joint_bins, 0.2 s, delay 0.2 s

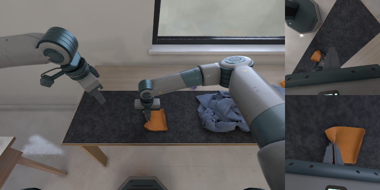R joints 82 17 -108 107 -104 77 93, 500 -34 18, 0 -7 -100, 0 -100 7, 4. L joints 94 49 -82 137 93 -88 44, 450 176 260, 12 -12 -98, 71 71 0, 0. Torso joints 736. Base. Head 0 49. Camera 134 2 659, 66 0 -75, 0 -100 0

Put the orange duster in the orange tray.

134 138 133 137 134 130 125 4 128 128 128 128 128 128 128 0 128 128 128 128 128 128
